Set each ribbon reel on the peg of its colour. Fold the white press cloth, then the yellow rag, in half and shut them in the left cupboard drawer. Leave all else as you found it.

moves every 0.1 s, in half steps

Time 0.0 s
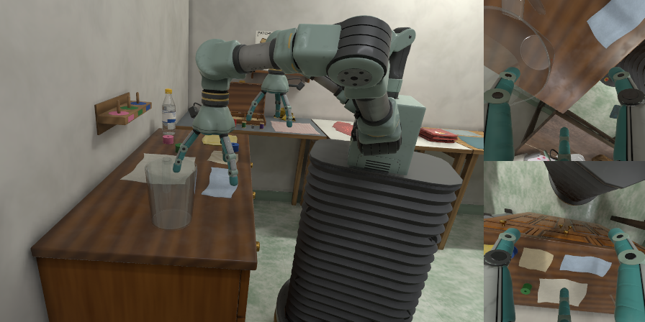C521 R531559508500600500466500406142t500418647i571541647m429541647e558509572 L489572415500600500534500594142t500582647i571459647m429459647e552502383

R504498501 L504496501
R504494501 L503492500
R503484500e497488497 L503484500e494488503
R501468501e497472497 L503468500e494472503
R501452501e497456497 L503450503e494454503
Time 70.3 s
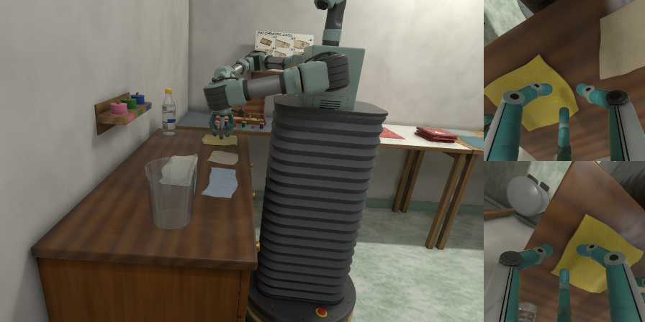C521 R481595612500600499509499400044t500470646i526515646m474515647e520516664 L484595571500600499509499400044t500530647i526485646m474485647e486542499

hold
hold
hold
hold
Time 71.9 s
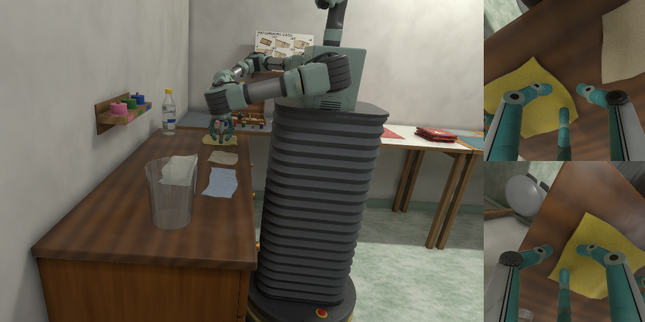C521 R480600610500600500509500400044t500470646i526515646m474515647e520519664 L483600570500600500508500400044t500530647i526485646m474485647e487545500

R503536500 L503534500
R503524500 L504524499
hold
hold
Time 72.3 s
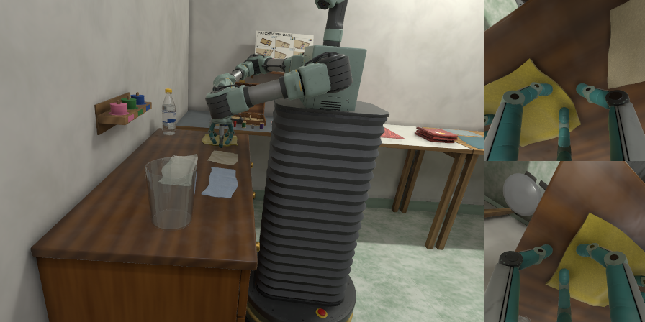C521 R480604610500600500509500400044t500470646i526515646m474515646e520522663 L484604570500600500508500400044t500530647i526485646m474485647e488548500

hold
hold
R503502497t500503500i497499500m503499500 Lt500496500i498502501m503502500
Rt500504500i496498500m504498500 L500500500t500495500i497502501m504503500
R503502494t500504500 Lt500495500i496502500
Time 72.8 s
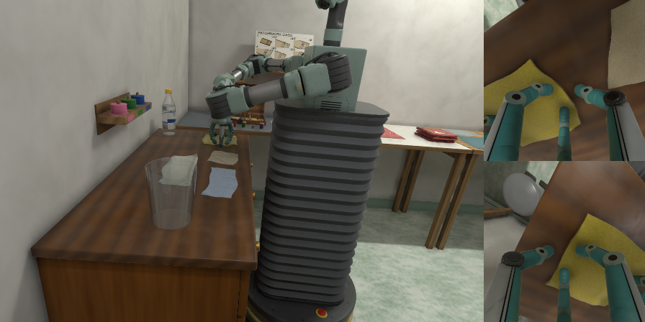C521 R480604610500600500509500400039t500473646i524514646m476514646e520522663 L484604570500600500508500400038t500526647i524486647m476486646e488548500

Rt500504501i496498501m503498501 L500500503t500495500i496503500m504502500
R503502494t500504501m503498501 Lt500495500i496502500m504502500
R504502496t500505500i496498500m504499500 L501500501t500495500i496502500m504502500
R504502496t500506500i495498500m505498500 L501500501t500495500i496502500m504502500
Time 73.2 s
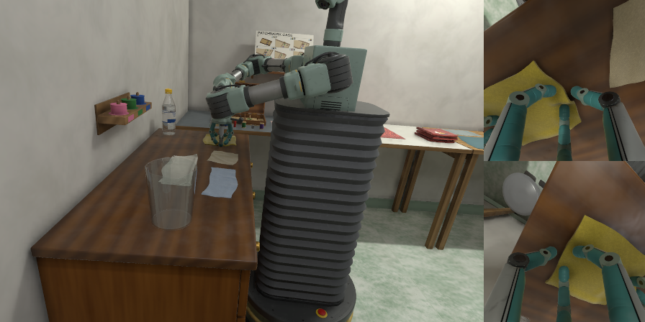C521 R480604609500600500509500400030t500479647i521511646m479511646e519522663 L483604571500600500508500400028t500520647i520489646m480489646e488548501

R504502496t500506500i495498500 L501500501t500495500i496502500m504502500
R503502494t500505500i496498500m504498500 L500500503t500495500i496502500m504502500
R504502493t500506499i496498500m504498500 Lt500495500i496502500m504502500
Rt500506499i496498500 L501500501t500495500i496502500m504502500
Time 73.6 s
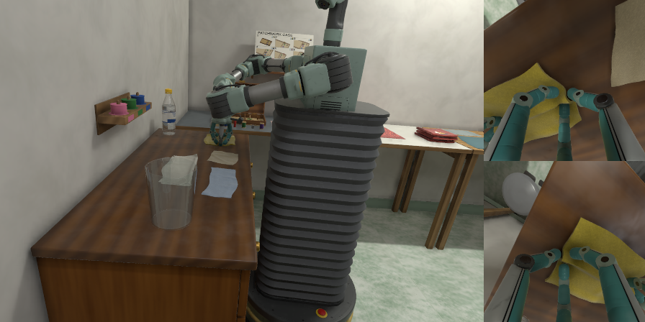C521 R480604608500600500509500400018t500486646i516509646m483509646e519522663 L483604572500600500508500400017t500514647i516491646m485491646e488548502

R504502493t500505500i496498501m503499501 L501500501t500495500i496502500m504502500
Rt500504501i496498501m503499501 L503500503t500495500i496502500m504502500
R503500494t500504500i496498500m504499500 L501498501t500495500i496502500m504502500
R503488494t500505500i495498500m504499500 L501486501t500495499i496502500m504502500
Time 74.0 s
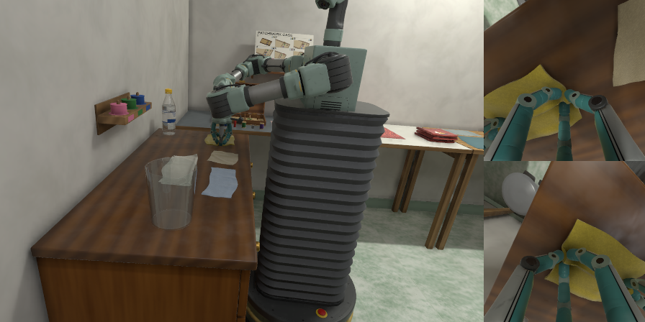C521 R480604608500600500509500400008t500491647i511506647m487507646e519522662 L483604572500600500508500400008t500508647i512494646m488493647e488548502

R501474496t500506500i495498500m504498501 L499472499t500494499i496502500m504502500
R499460496t500506499m504498500 L496458499t500494499i495502500m505503500
R493450496500500503500t500508499i494496499m505497500 L492450497500500503500t500495499i495503499m506504499
R482444496500500508500t500503498i497497498m506496499 L482444496500500508500t500498499i494504499m505503499
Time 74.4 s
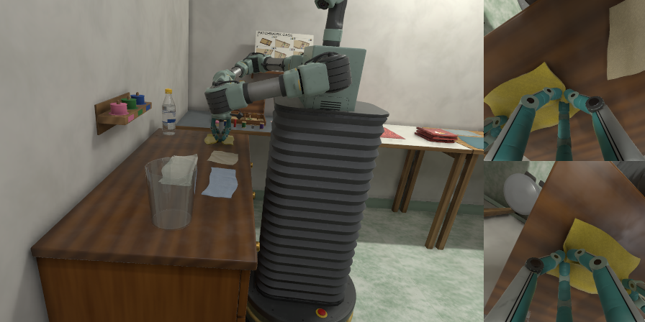C521 R480600607500600500509500400006t500493649i511507649m489507648e519519663 L482599573500600500508500400006t500508649i511493648m489493649e487545503

R467440496499500516500t500503498m507496499 L469440494499500516500t500493496i494504496m507505496
R456440496500500520500t500505498i495496498m504497498 L458440491499500521500t500488494i489506494m511507493
R449442497499500521500t500510496i491494495m508495495 L451442490499500521500t500486493i487507492m514508491
R452448497499502521500t500513494i486492493m511493493 L452448491499500521500m514508492
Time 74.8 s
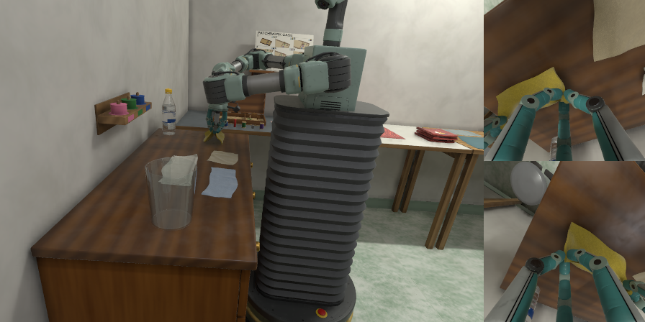C521 R472590607489599499509500400005t500494649i510507649m490507649e519515663 L475589572489599499508500400005t500507648i510494647m490493648e485537502

R459456496499502518500t500513493i486491492m513492492 L459456493499500516500
R475470497 L475470494499500513500
hold
hold
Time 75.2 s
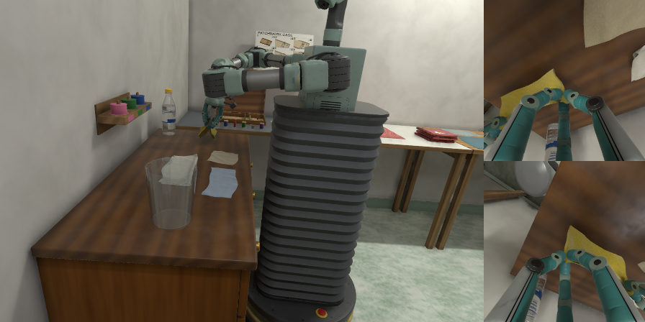C521 R467585607483599499508500400004t500494648i510507648m491507648e519513663 L470585571482598498508500400005t500507648i510494647m490493648e484531502

hold
hold
hold
hold
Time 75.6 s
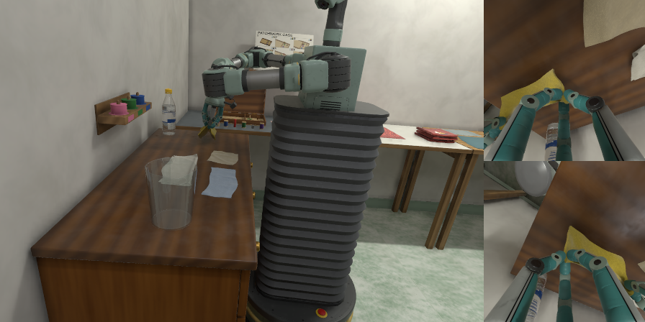C521 R467585607483599499508500400004t500494648i510507648m491507648e519513663 L470585571482598498508500400005t500507648i510494647m490493648e484531502

R503496497
hold
hold
hold
hold
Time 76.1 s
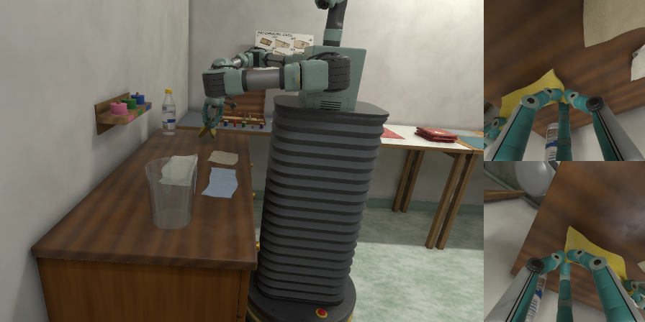C521 R467585607483599499508500400004t500494648i510507648m491507648e519513663 L470585571482598498508500400005t500507648i510494647m490493648e484531502

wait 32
Lm513509492
hold
hold
hold
hold
hold
hold
hold
hold
R521504499500500497500e503500503 L520504500501500496500
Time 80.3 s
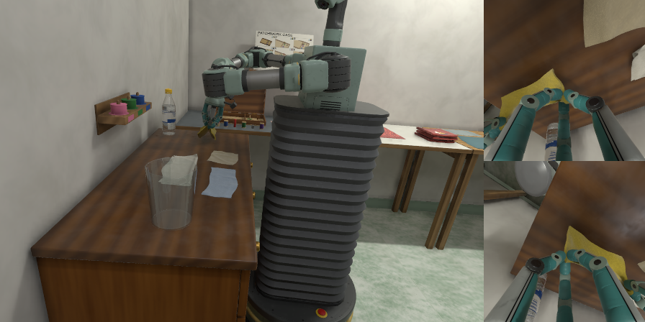C521 R467585607483599499508500400004t500494648i510507648m491507648e519513663 L470585571482598498508500400005t500507648i510494647m490493648e484531502

R540512500501500493500e507500507 L540512503501500490500
R559524503500500489500e513506513 L559524503501500487500
R568532503501498487500 L569532504500500486500
R569540504501500484500 L571540503501500487500
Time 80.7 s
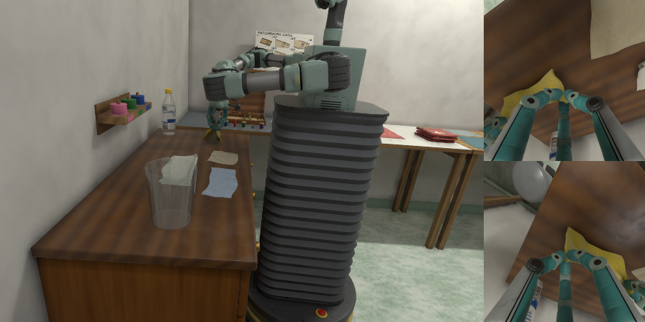C521 R475588607488599499508500400004t500494648i510507648m491507648e521513665 L478588572488599499508500400005t500507648i510494647m490493648e485535502

R568546503501500484500 L568546503503500486500
R566552504501500484500 L565552503503500486500
R562552503501500487500 L559552503501500487500
R555550501500500489500 L555552501500500489500
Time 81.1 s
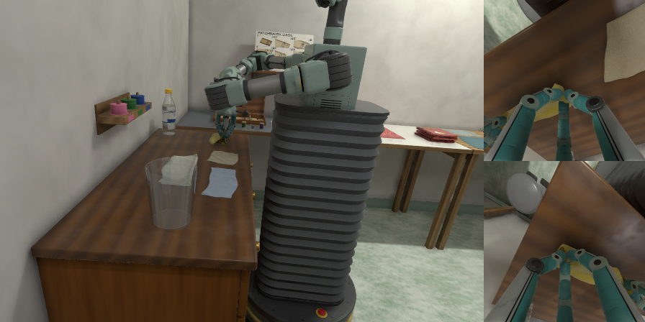C521 R484595608495600500508500400004t500494648i510507648m491507648e523518666 L487595573494600500508500400005t500507648i510494647m490493648e487543503

R547544501501500490500 L547546501501500490500
R533530501 L533530501
L517516500501500496500
L507504499
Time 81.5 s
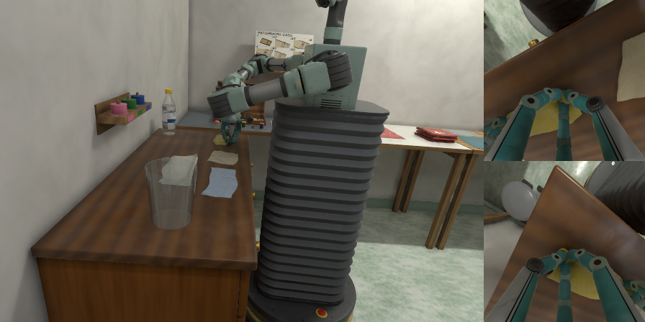C521 R491602609500600500508500400004t500494648i510507648m491507648e524521667 L494602573499600500509500400005t500507648i510494647m490493648e489548503

hold
L503498497
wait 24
R504498499t500509495i489492493m510493493 L504498499t500492495i491506495m510507494
Rt500498497i497497496m501498496 Lt500505498i502499498m499500497
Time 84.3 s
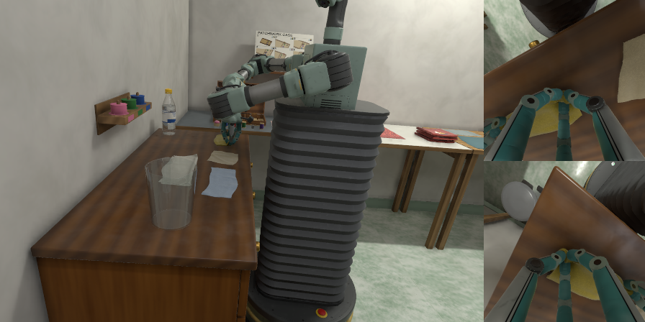C521 R491603609500600500508500400004t500494648i510507648m490507648e524521667 L494603573500600500508500400005t500508648i510494647m490493648e489548503

R507496499t500487498i506502498m493503498 L507496499t500519499i513493499m488494498
R507492499t500485499i509504499m491505499 L507492499t500517499i515491500m484491500
R507478499t500486500i509505500m490505501 L507478499t500517500i514492501m485492501
R506462497t500494500i505503500m495503501 L506460494t500508499i507496500m492496500
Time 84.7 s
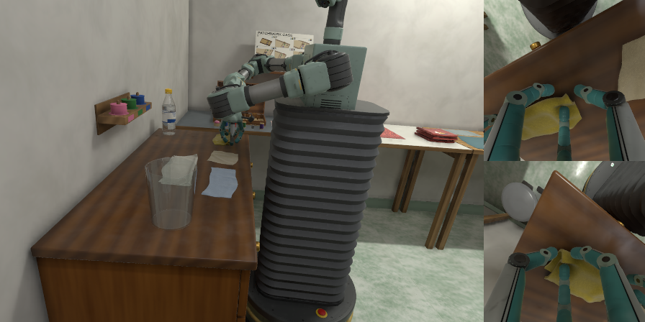C521 R492601609500600500508500400027t500478647i518511646m481511646e524521667 L495601573500600500508500400041t500528647i525486647m475486647e489548503

R506450497t500499500i502501500 L509448477503506503500t500504500
R506450497 L511446455506512503500
R506462497 L514456418511520506500
L517468390514528509500
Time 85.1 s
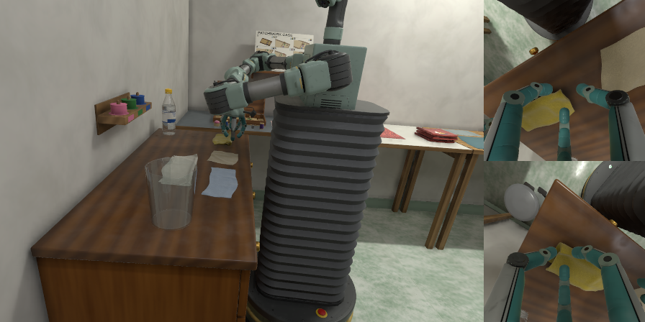C521 R493595609500600500508500400028t500478647i519511646m481511647e525517668 L496594568499600503503503400044t500530647i526485646m474485646e487544497

L517478376517532511500
L517482378516532510500
L513486400514526509500
L511490424508520506500
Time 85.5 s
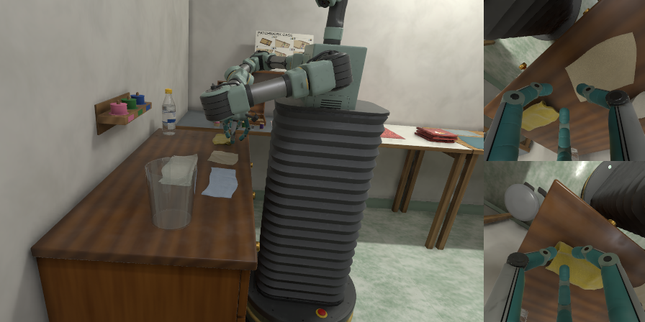C521 R493594609500600500508500400028t500478647i519511646m481511647e525517668 L498591548494599514484512402045t500530647i526485646m474485646e487544475

L509494455504512504500
hold
hold
hold
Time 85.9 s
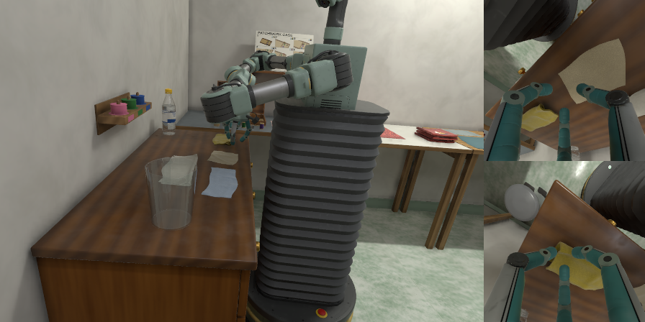C521 R493594609500600500508500400028t500478647i519511646m481511647e526517668 L499591544493599515480513403045t500530647i526485646m474485646e488544468

hold
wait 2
B500500501
B500500507
B500501519
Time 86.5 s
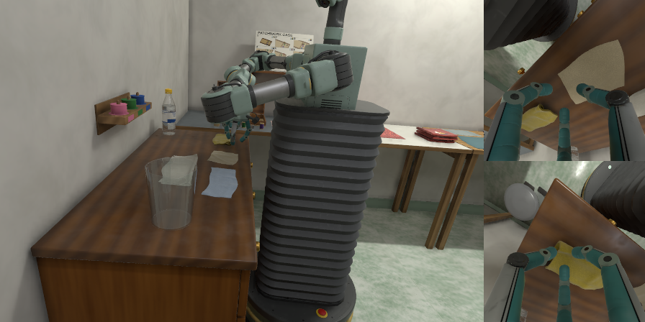C521 R492594608500600500510500400028t500478647i519511646m481511647e525517668 L499591543493599514482513403045t500530647i526485646m474485646e489544467

B501502533
B501503547
B501504559
B501505569
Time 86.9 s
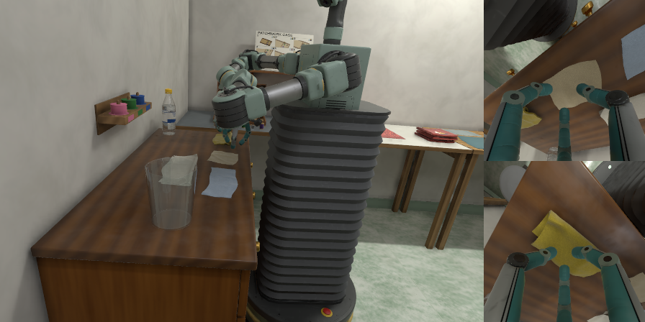C521 R485594596500600500521500402028t500478647i519511646m481511647e510517659 L499591532491599514493513401045t500530647i526485646m474485646e498544455

L503498497 B501505575
B501505580
B501506582
B502506582
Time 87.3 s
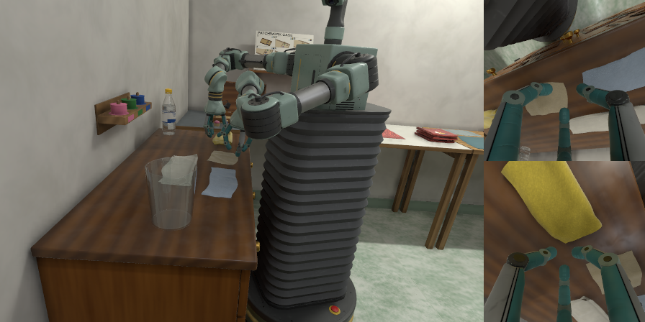C521 R474594567500600500544500410028t500478647i519511646m481511647e486517637 L503591509488599511517513402045t500530647i526485646m474485646e518544436

B501505578
B501504572
B501504563
B501504551
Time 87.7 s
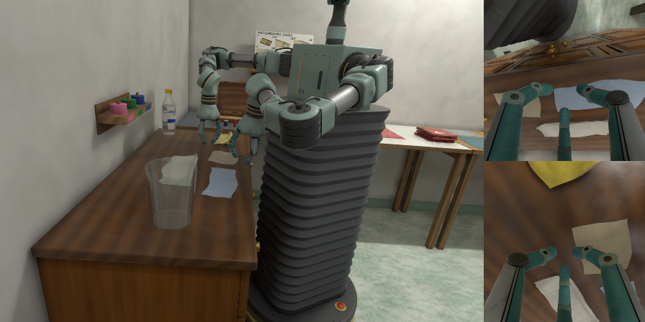C521 R471594545500600500559500419028t500478647i519511646m481511647e468517613 L510591493486599509534513407045t500530647i526485646m474485646e540544422

B501503538
B500502524
B500500511
hold
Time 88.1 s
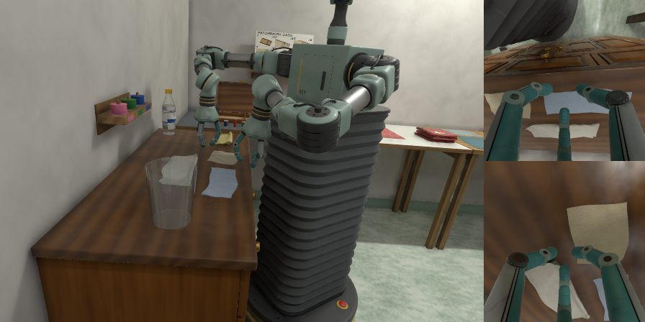C521 R471594535500600500565500424028t500478647i519511646m481511647e463517603 L514591486486599508541513410045t500530647i526485646m474485646e549544418

hold
hold
hold
hold
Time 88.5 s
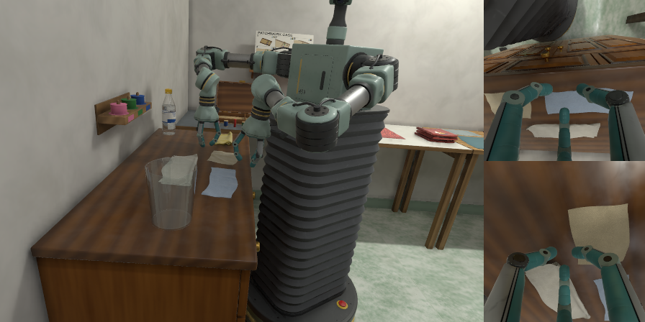C521 R471594536500600500565500424028t500478647i519511646m481511647e463517603 L513591486486599508541513410045t500530647i526485646m474485646e549544418

R501496493500498500500 L509496480501506504500
R499496490500494500500 L516494459501514510500
R496496484500490500500 L527496425503526517500
R494496477500488500500 L537500398503534523500
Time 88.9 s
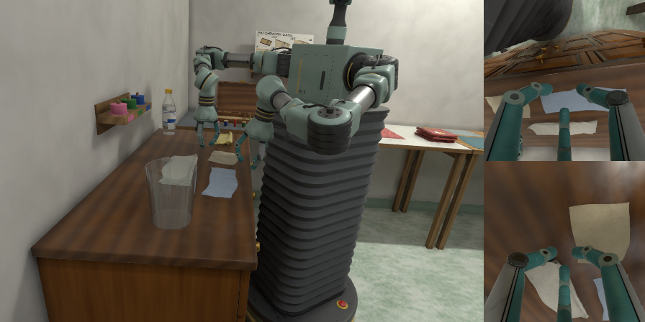C521 R470594534500600500567500426028t500478647i519511646m481511647e462517602 L515590480481598510532516407045t500530647i526485646m474485646e555543413

R493494473500486500500 L543508376504540527500
R492494469500482500500 L545518364503544531500
R487494465499480501500 L547530363501546533500
R484494462499478501500 L547542363499546535500
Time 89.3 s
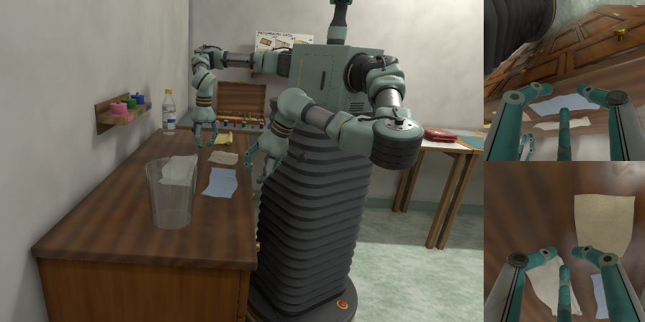C521 R468594530500600500573500432028t500478647i519511646m481511647e461516598 L521593461470594517509521403045t500530647i526485646m474485646e585543399

R483494460500476500500 L544552366499544535500e699484473
R483494460500476500500 L543562370496542535500e674474488
R486494463501478501500 L540570376496540535500
R487496467500480500500 L538578380494536534500
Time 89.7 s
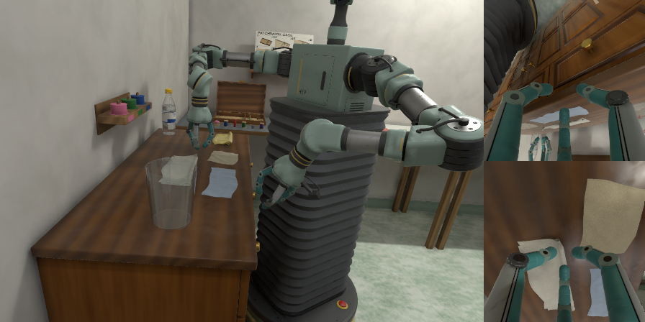C521 R465593523500600500582500443028t500478647i519511646m481511647e460515591 L528604438457587526479518404045t500530647i526485646m474485646e614540396

R490496473500482500500 L536580388493532533500
R489496477499486501500 L533578400493528530500
R493496482499488501500 L527564419493522527500
R494496486499492501500 L518550439494516520500
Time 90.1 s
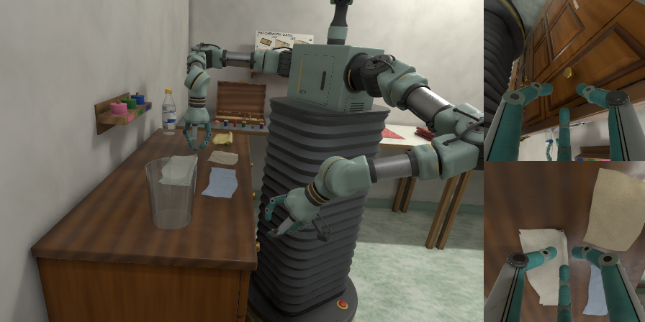C521 R464593519500600500586500449028t500478647i519511646m481511647e459515587 L532615424449581530463512408045t500530647i526485646m474485646e626539398

R497496492500494500500 L511528463496510513500
R499498499
hold
hold
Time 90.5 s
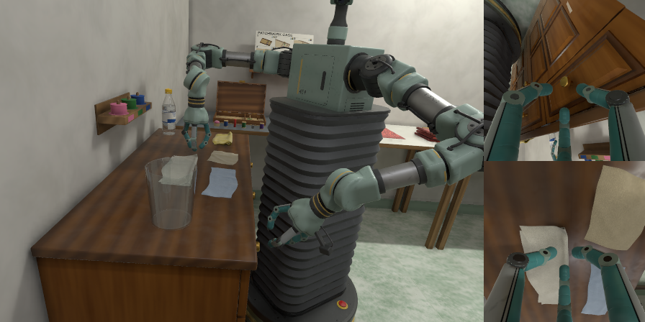C521 R463593518500600500587500451028t500478647i519511646m481511647e459514586 L534619419446578531459508409045t500530647i526485646m474485646e628540398

hold
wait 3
R500498503 L499498507
hold
hold
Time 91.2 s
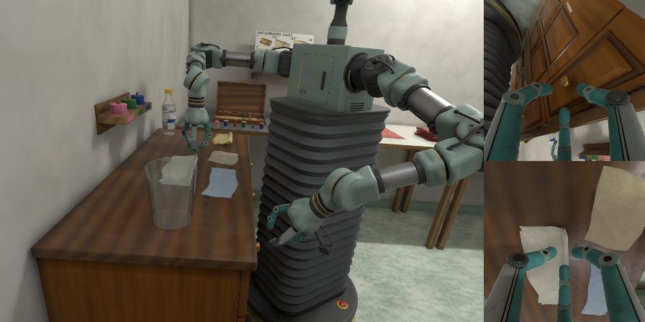C521 R463593518500600500587500451028t500478647i519511646m481511647e459514586 L533619419446578531459508409045t500530647i526485646m474485646e628540398

hold
hold
L486514511
L470530518
L456548524499500499500
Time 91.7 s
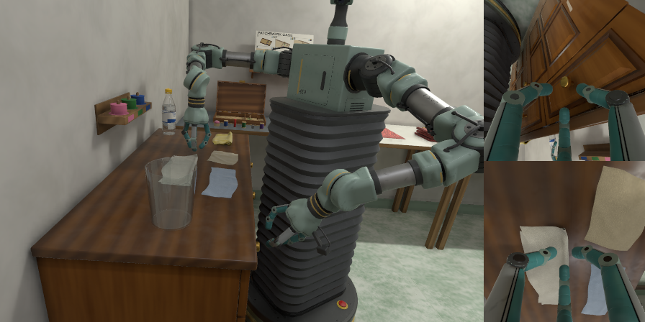C521 R463593518500600500587500451028t500478647i519511646m481511647e459514586 L532621420446578531459508409045t500530647i526485646m474485646e626542398

R500498503 L452554525499500499500
L455552525
L463544523
L476528516
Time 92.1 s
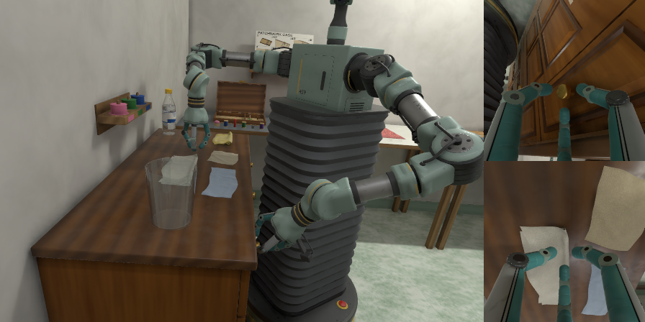C521 R463593518500600500587500451028t500478647i519511646m481511647e459514586 L524630424447579531459508409045t500530647i526485646m474485646e618550400

hold
hold
hold
hold
L500498503t500491500i493504501m506503501
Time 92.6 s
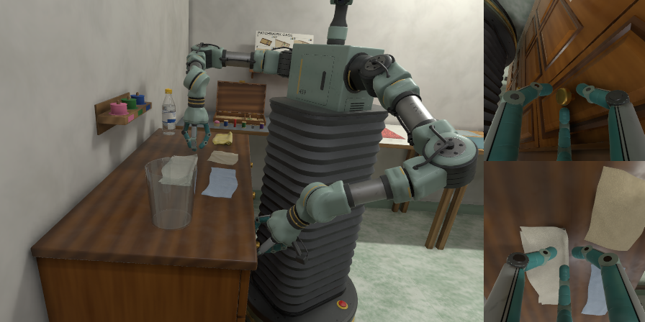C521 R463593518500600500587500451028t500478647i519511646m481511647e459514586 L523632425447579531459508409045t500530647i526485646m474485646e616551400

L499500504t500488500i490505501m510505501
Lt500487500i490506500m510506500
L499502504t500494500i492504500m511506500
Lt500499499i494503499m505503499
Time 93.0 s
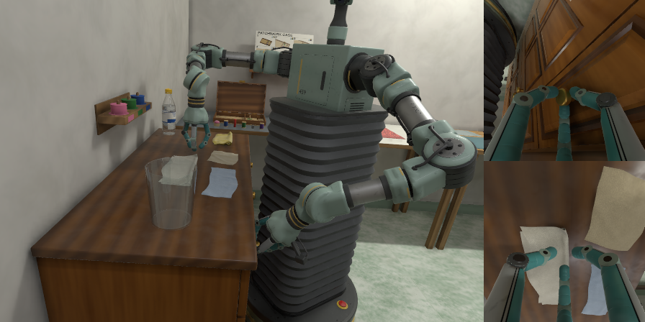C521 R463593518500600500587500451028t500478647i519511646m481511647e459514586 L522632425447579531459508409021t500518647i516490647m484491647e615552400

L501502504t500498499i498501499m501501499
L517500503t500488495i488507493m512506493
L535498501t500479490i478513485m523512485
L568496503t500474485i471517479m530516478
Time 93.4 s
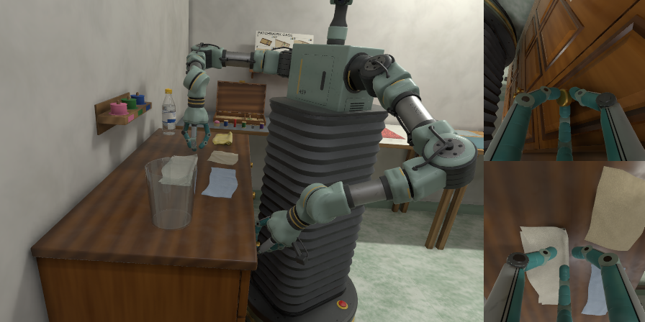C521 R463593518500600500587500451028t500478647i519511646m481511647e459514586 L523632425447579531459508409017t500517647i513492645m485492646e616552400

L595496504i474516481m530516478
L617496504
L630496503i475515482
L636496503
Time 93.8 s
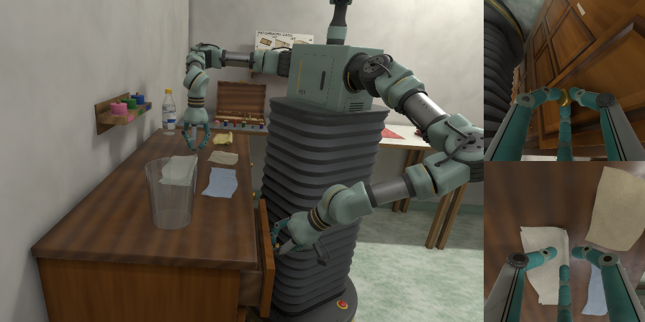C521 R463593518500600500587500451028t500478647i519511646m481511647e459514586 L538632425447579531459508409016t500517647i513493645m485493646e628546400

L637496504
L634496504
L634496504
L626496504
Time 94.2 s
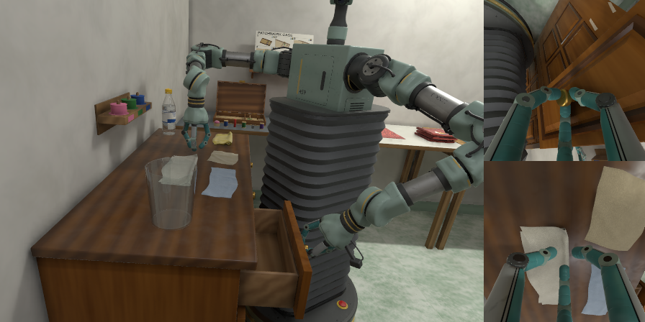C521 R463593518500600500587500451028t500478647i519511646m481511647e459514586 L559632426447579531459508409016t500517647i513493645m485493646e641537402

L617496504
L605496506
L592498504
L583498504
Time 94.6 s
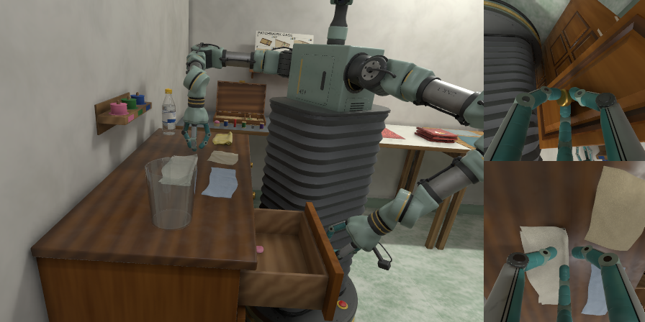C521 R463593518500600500587500451028t500478647i519511646m481511647e459514586 L574632426447579531459508409016t500517647i513493645m485494646e649529404

L578498504i475515483m530514479
L575496504
L572496504
L555498504
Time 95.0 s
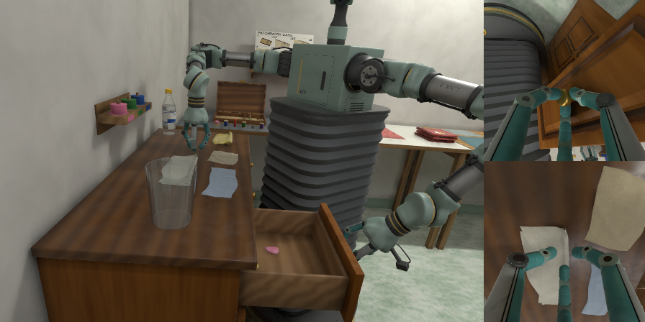C521 R463593518500600500587500451028t500478647i519511646m481511647e459514586 L587632426447579531459508409016t500517647i513493645m486494646e651524404

hold
hold
Lt499474484i476515483m530514478
hold
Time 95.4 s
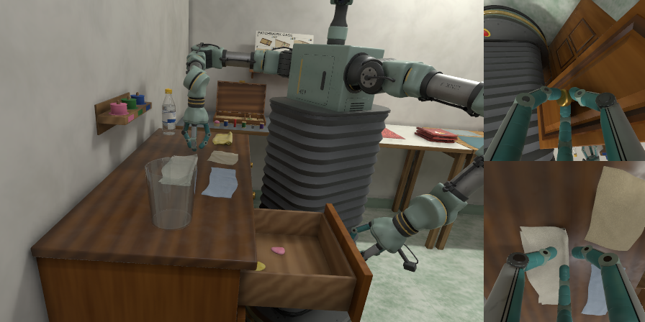C521 R463593518500600500587500451028t500478647i519511646m481511647e459514586 L590632426447579531459508409016t500517647i513493645m485494646e652522404

hold
hold
hold
hold
Li477515484
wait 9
Lt499474484i477515485
hold
hold
hold
hold
hold
Lt499474484i478515485m531513477
Lt499481490i484511491m523510486
L506498503t500494498i495503498m507503497
L504498504t500501500i501500500m499500500
R501500501 L503498503t500502500i502499500m498499500
L503494503t500503499i503498500m498498499
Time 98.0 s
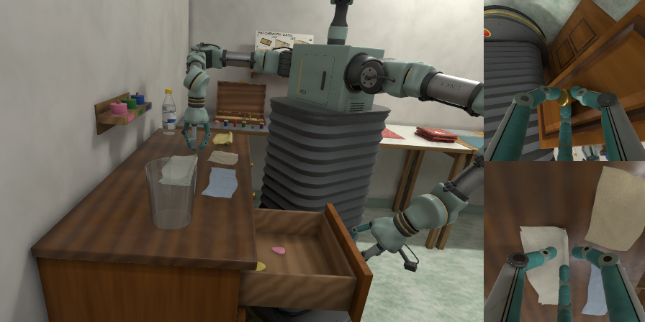C521 R463593518500600500587500451028t500478647i519511646m481511647e459514586 L590632426447579531459508409021t500520647i515492645m482493647e652522404

R501502501500498500500 L511480497t500503499i504498500m497497499
L524460490t500511499i511493501m490492500
L540442480t500509500i509494501m492493500e516436507
R503500503 L544426476e541428524
